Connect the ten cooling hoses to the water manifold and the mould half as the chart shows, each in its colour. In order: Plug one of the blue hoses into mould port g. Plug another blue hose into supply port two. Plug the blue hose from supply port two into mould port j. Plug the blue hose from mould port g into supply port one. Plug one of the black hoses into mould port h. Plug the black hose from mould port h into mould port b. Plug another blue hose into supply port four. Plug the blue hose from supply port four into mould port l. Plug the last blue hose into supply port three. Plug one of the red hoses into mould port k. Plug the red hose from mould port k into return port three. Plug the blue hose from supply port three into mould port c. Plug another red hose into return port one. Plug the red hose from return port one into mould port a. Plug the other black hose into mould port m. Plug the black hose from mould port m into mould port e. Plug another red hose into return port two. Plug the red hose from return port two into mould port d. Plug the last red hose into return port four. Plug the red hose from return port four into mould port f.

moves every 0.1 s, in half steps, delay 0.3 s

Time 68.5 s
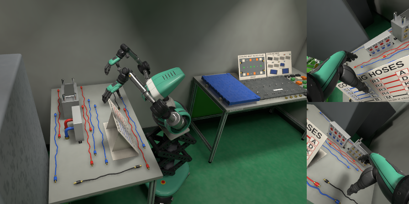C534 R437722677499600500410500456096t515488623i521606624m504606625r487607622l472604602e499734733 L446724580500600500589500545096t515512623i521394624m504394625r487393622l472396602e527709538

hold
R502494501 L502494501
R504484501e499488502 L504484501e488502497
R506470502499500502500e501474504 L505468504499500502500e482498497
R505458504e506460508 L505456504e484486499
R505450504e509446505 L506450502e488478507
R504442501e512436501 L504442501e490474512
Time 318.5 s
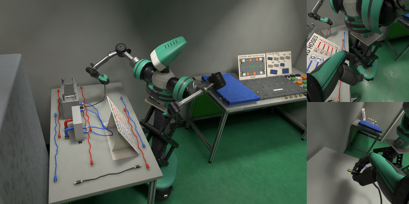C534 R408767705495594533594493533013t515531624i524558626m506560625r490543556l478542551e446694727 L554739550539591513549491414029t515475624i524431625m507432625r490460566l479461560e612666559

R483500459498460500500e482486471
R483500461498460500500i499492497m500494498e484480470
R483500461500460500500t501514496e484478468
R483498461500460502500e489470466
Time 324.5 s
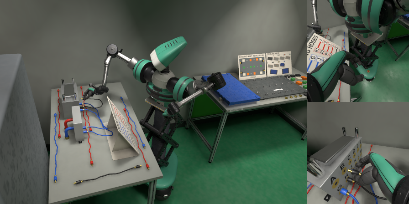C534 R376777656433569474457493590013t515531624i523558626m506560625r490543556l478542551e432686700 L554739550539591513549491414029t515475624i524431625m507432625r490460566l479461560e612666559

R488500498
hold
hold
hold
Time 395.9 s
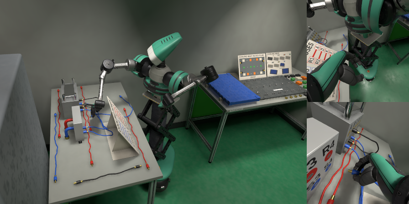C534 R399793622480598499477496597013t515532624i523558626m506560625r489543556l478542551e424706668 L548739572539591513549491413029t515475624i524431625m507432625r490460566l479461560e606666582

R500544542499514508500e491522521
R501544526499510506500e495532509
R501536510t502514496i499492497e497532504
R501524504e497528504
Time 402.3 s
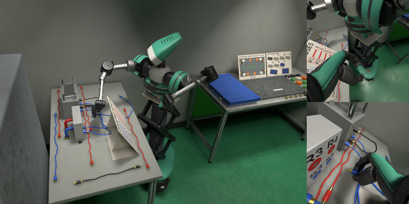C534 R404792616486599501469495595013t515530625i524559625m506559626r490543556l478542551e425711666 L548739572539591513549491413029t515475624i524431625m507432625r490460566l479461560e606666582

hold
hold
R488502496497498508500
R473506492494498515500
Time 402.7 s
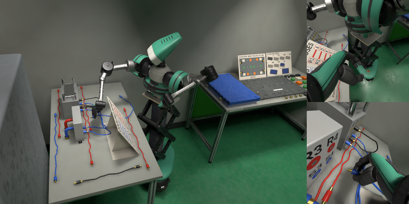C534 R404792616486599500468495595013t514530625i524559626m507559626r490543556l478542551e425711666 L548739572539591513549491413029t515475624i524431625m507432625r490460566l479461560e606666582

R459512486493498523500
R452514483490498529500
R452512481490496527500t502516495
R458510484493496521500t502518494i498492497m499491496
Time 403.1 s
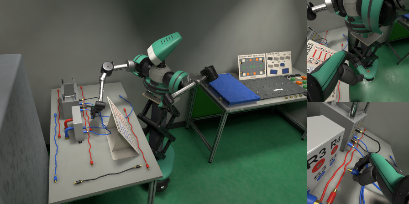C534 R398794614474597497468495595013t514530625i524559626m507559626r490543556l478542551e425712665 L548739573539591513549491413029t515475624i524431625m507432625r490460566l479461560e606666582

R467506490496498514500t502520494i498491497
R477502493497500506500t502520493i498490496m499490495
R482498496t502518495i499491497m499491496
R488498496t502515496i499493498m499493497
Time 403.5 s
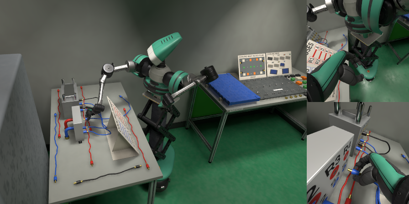C534 R389796611462592492467494594013t514531625i523559626m506559626r490543556l478542551e427714663 L548739572539591513549491413029t515475624i524431625m507432625r490460566l479461560e606666582

hold
Rm500493497
hold
hold
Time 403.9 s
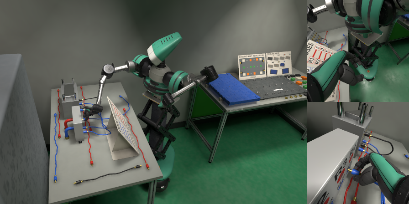C534 R387796610462592492467495594013t514530625i523559626m506559626r490543556l478542551e427714662 L548739572539591513549491413029t515475624i524431625m507432625r490460566l479461560e606666582

hold
R494500497500504500500t502519494i499491497m499491496
R491500495500508500500t502520494
R489500494500510500500i499490496
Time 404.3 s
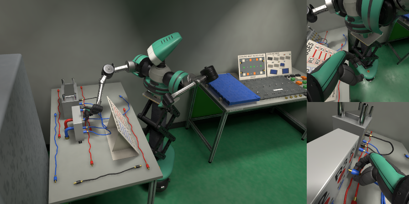C534 R387796610462592492467495594013t514530625i523559626m506559626r490543556l478542551e427714662 L548739572539591513549491413029t515475624i524431625m507432625r490460566l479461560e606666582

R489500494t504522492i498489496m500489495
R489500494t505525491i498489495m500488494
R491500495500498502500t506527489i497488495m500487493
R496500497t506527490
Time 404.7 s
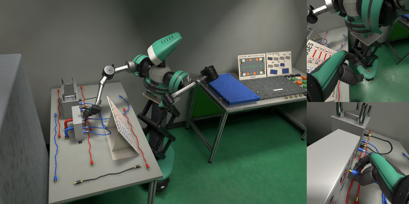C534 R385796610462592494473495596012t512531625i524558625m506559626r490543556l478542551e428716660 L548739573539591513549491413029t515475624i524431625m507432625r490460566l479461560e606666582

hold
hold
hold
R498500498t503514496i499494498m499493497
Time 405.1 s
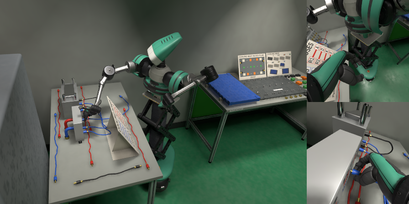C534 R385796610462592494472494596012t513531624i523558625m507559625r490543556l478542551e429716660 L548739573539591513549491413029t515475624i524431625m507432625r490460566l479461560e606666582

R500500500498500500500t499500500i500499500m500499500
R504500501496506501500t500499500i500501500m500501500
R508500503492514501500t500499500i500502500m500502500
R514502504490524503500t500499500i500502500m500502500
R515502506487528504500t500498500i500503500m500502500
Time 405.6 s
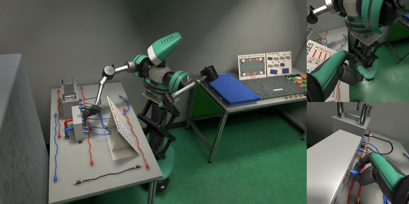C534 R385796610461592494472495596015t513529625i523559625m507559626r490543556l478542551e428716660 L548739572539591513549491413029t515475624i524431625m507432625r490460566l479461560e606666582

R517502508487530504500t501496500i500505500m500505500r500498503l500499503e500500498
R515502508485532504500t502499500i500505500r500499503
R515502506485532506500m499503500r500498506l501498506
R513502506487530506500r500500504l500499504
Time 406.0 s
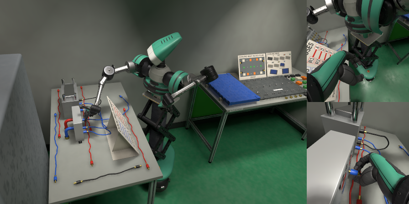C534 R387796610458590493489502599019t513527625i523562625m507562626r490543556l478542551e428717660 L548739572539591513549491413029t515475624i524431625m507432625r490460566l479461560e606666582

R511504506491524507500r500499503l500500503
R509502505493518505500r500500502l500500502
R506500503496510501500r500500502
Rr500500502
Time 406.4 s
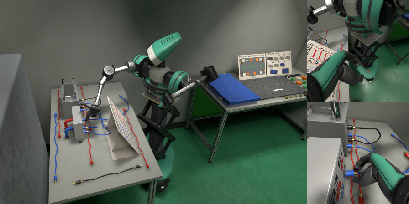C534 R390797612452588495512512598025t514526625i523566625m506566626r490541562l478540557e428717661 L548739572539591513549491413029t515475624i524431625m507432625r490460566l479461560e606666582

Rr500500502l501500501
hold
Rt501504500i500497500m500496500r500499501l501499501
Rt501507500i500495500m500494500r500499501
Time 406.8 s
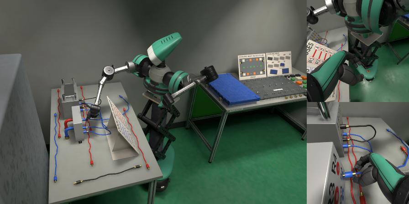C534 R391797612451587495517514598024t514527625i523566625m506566626r490541565l478540558e428717661 L548739572539591513549491413029t515475624i524431625m507432625r490460566l479461560e606666582

Ri500495500m500494500
R500500500t500507500i500495500m500494500
Rt500501499i500495500m500494499
Ri500495500m500493499
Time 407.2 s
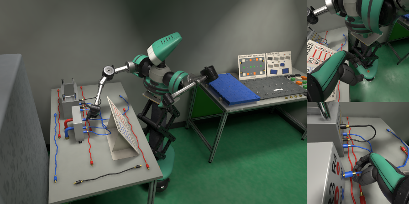C534 R391797612451587495516514598015t515531625i523561626m506560626r490540566l479539559e428717661 L548739572539591513549491413029t515475624i524431625m507432625r490460566l479461560e606666582

Ri500494500m500493499
Ri500494500m500494500
Ri500494500m500493499
Ri500494499m499492499
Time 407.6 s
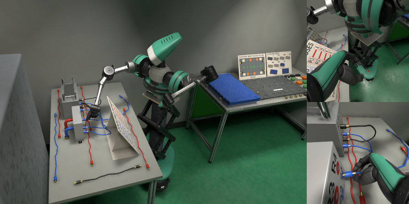C534 R391797612451587495516514598011t514529625i524556626m507556626r490540566l479539559e428718661 L548739572539591513549491413029t515475624i524431625m507432625r490460566l479461560e606666582

Rt501504499i500498499m499496498
Rt501511498i499496499m499495497r500500499l500500499
Rt502516496i498495498m499492496r500500497l500500498
Rt502519495i498493497m499491495l501500497
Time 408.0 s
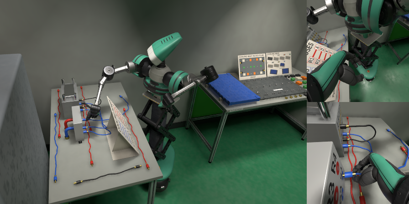C534 R391797612451587495516514598007t514528625i524549625m506552627r490540566l479539559e428717661 L548739572539591513549491413029t515475624i524431625m507432625r490460566l479461560e606666582

Rr500500497
Rr500500497l501501497
Rr500500497
Rr500500497l500500498
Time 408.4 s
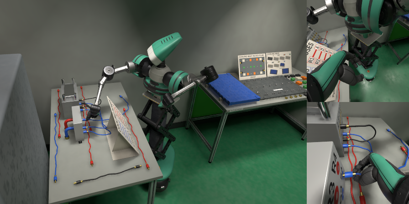C534 R391797612451587495516514598005t514530625i524549625m506552626r490540563l479539557e428717661 L548739572539591513549491413029t515475624i524431625m507432625r490460566l479461560e606666582

R498500500r500500497l500500498
R492502497l500500498
R487504494r500501498l500501498
R483504492
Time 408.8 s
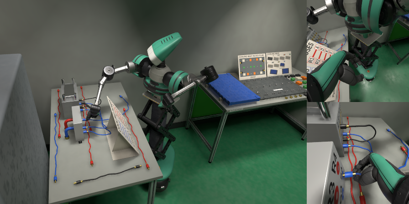C534 R391797612451587495516514598005t514530625i524549625m506552626r490540559l479539554e428717661 L548739572539591513549491413029t515475624i524431625m507432625r490460566l479461560e606666582

R479502491r500501499l500501499
R477502491r499501499l500501499
R475504491
R475502491
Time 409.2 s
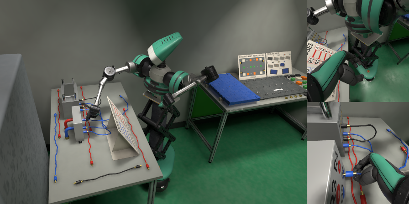C534 R390797611452587496516514598004t512532624i524550625m506553626r490541557l479540552e429719659 L549739573539591513549491413029t515475624i524431625m507432625r490460566l479461560e606666582

R477498491r500501499
R477496493
R474496497
R474500501
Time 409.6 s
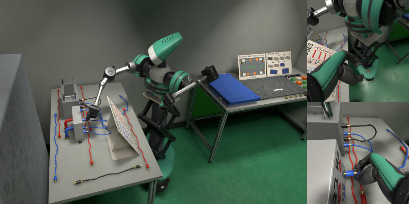C534 R390797611452588496516514598004t512533624i524551626m506554626r490541557l478541551e430719659 L549739573539591512549491413029t515475624i524431625m507432625r490460566l479461560e606666582

R474506501t504510497i498494498m500491497r500501500
hold
R481504493t504513496i498493497m500490496l500500501
hold
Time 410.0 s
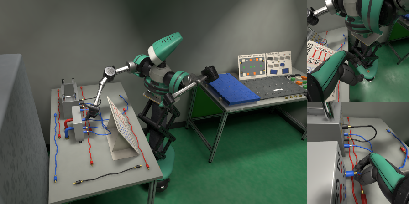C534 R390796611452588496516514598004t512533624i524551626m506554626r490542556l478541551e429719659 L549739573539591513549491413029t515475624i524431625m507432625r490460566l479461560e606666582

Rt505514496i498491497m499488495
hold
R486504496
R486504496t504515496l500501499
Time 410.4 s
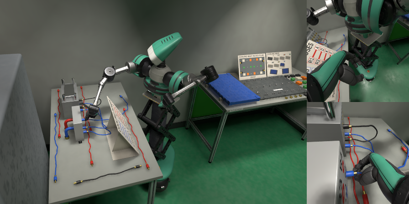C534 R389797611452587496516514598004t512534624i524551626m508554626r490543556l478541552e429719659 L548739573539591513549491413029t515475624i524431625m507432625r490460566l479461560e606666582

R494504499
R500504502
R503504504
R507504505
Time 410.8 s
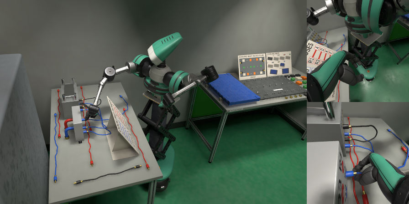C534 R389797611451587496516514598004t512533624i524550626m508554627r490543556l478542551e429719659 L549739573539591513549491413029t515475624i524431625m507432625r490460566l479461560e606666582

R508502503
hold
Rt504518495i497492497m497488495
hold
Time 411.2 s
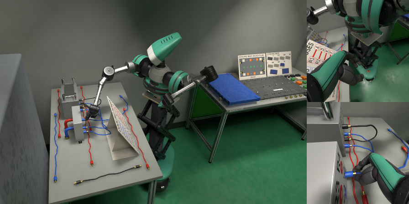C534 R389797611451587495516515598004t513532625i524549625m508553627r490543556l478542551e428718660 L548739572539591513549491413029t515475624i524431625m507432625r490460566l479461560e606666582

Rt504518495
Rt504513496i499499499m499495496r500499502l501499502
Rt503502499i501510501m500507498r500497504
Rt503495499i500516500m500516498r500498508l501497507
Rt502494499i501518500m500515498r500499507l500499504
Rt501493500i500514499m499511499l500499502
Rt500497500i500507500m500504500r500500502l500500502
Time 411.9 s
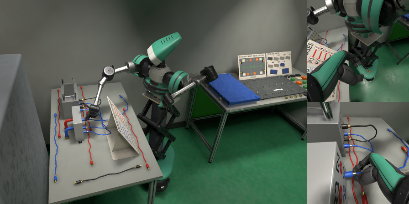C534 R390797611451587495516514598012t515530624i524556626m507559626r490540561l478540554e428718660 L548739572539591513549491413029t515475624i524431625m507432625r490460566l479461560e606666582

Ri499502500m500500501
R502496500r500500501
R510472503m500499500l501500501
R519452507
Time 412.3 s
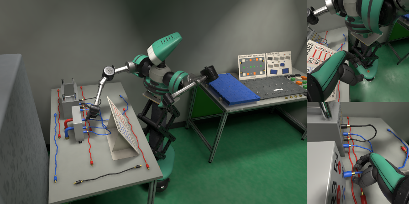C534 R390797612451587495516514598029t515525624i524569625m506569626r490540565l478539558e428718660 L548739572539591513549491413029t515475624i524431625m507432625r490460566l479461560e606666582

R515460506
R507484505l500500501
hold
hold
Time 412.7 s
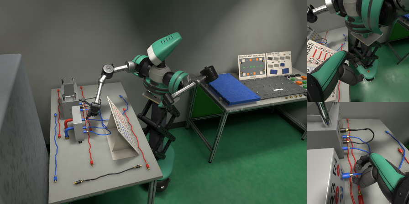C534 R393790613451587495516515598029t515525624i524569625m506568625r490540566l479539559e426713663 L548739573539591513549491413029t515475624i524431625m507432625r490460566l479461560e606666582

hold
hold
hold
B500501499
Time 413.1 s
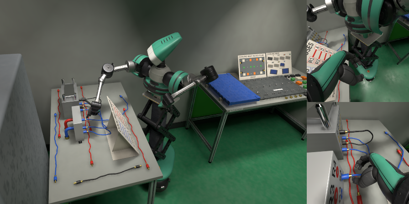C534 R393790613451587495516514598029t515525624i524569625m506568625r490540566l479539560e426713663 L548739572539591513549491413029t515475624i524431625m507432625r490460566l479461560e606666582

B501502499
R500500502 B502503498
R498500502 B502503498
R497500504 B502505497
R497498506500498500500 B503506496
R499498506 B504507495
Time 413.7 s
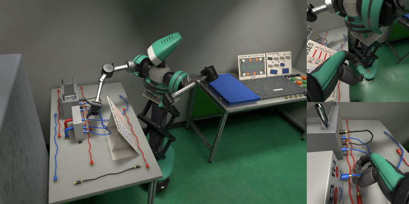C534 R393790613451587496517514598029t515525624i524569625m506568625r490540566l479539560e427713663 L548739572539591512549491413029t515475624i524431625m507432625r490460566l479461560e606666580

R497500506500498500500 B504507495
R497500508500498500500 B504508494
R497500508 B505509493
R497500508500496500500 B505510493
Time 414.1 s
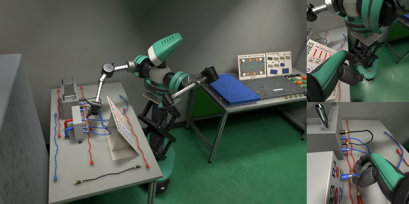C534 R393790613451587495517514598029t515525624i524569625m506568625r490540566l479539560e427713663 L548739569539591512548491413029t515475624i524431625m507432625r490460566l479461560e606666576

R497500508 B505511493
R497498508502496500500 B506511492
R497498510 B507512492
R495500510500496500500 B507513491
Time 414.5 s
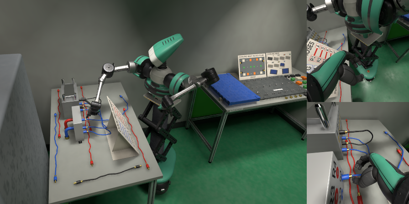C534 R393790613451587495516514598029t515525624i524569625m506568625r490540566l479539560e428712663 L547739565540591511546491412029t515475624i524431625m507432625r490460566l479461560e605666571

R495500510 B507513491
R495498512500496500500 B507514490
R495498512500496500500 B507514490
R497500512500496500500 B508515490
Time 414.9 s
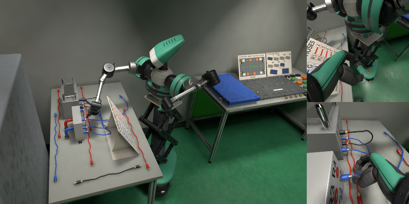C534 R393790613451587496517514598029t515525624i524569625m506568625r490540566l479539560e429712662 L547739559540591510544491411029t515475624i524431625m507432625r490460566l479461560e605666564

R497500512500496500500 B508515490
R493502514500496500500 B508516489
R494500512500496500500 B508515489
R496498512500496500500 B509516489
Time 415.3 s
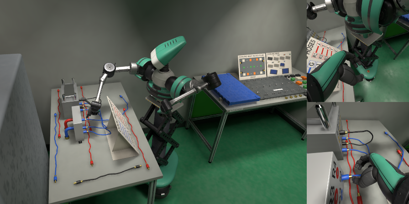C534 R393790613451587496517514598029t515525624i524569625m506568625r490540566l479539560e430711662 L546739552540591509541491409029t515475624i524431625m507432625r490460566l479461560e604666555

R496498514500496500500 B509516489
R494500512500496500500 B509516489
R496500510500496500500 B508516489
R494500514500496500500 B508516489
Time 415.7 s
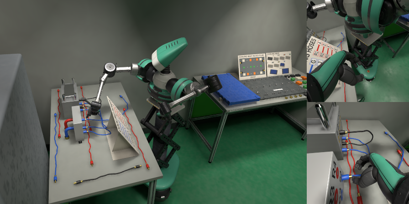C534 R393790613451587496517514598029t515525624i524569625m506568625r490540566l479539560e432710661 L545739545540591508538491408029t515475624i524431625m507432625r490460566l479461560e603666546

R496498514500496500500 B508516489
R496498514500496500500 B509516489
R494500512500496500500 B508516489
R494500512500496500500 B508515489
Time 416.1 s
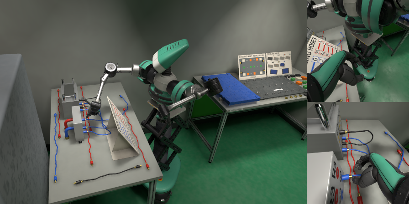C534 R392790613451587496517514598029t515525624i524569625m506568625r490540566l479539560e433709660 L544739538541591507535491407029t515475624i524431625m507432625r490460566l479461560e602666537

R496500512500496500500 B508515489
R497498512500496500500 B508514490
R495500510500496500500 B507514490
R495500510500496500500 B507514490
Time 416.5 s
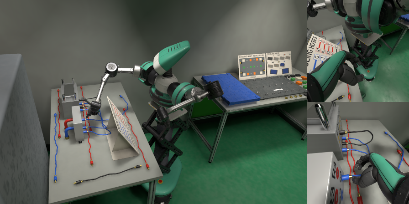C534 R393790614451587496517514597029t515525624i524569625m506568625r490540566l479539560e436709660 L542739531541591505532491406029t515475624i524431625m507432625r490460566l479461560e600666528

R497500512500496500500 B507513491
R497498510 B507512492
R497500510500496500500 B506512492
R497500510 B506512492
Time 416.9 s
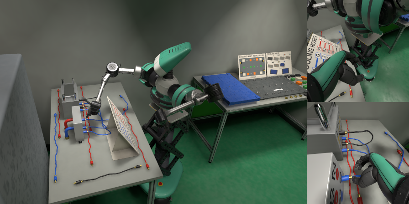C534 R392790614451587496517514597029t515525624i524569625m506568625r490540566l479539560e438708659 L540739525541591504530491405029t515475624i524431625m507432625r490460566l479461560e598666521

R497500508500498500500 B506510493
R497498508500498500500 B505509493
R497500506 B504509494
R499500508500498500500 B504508494
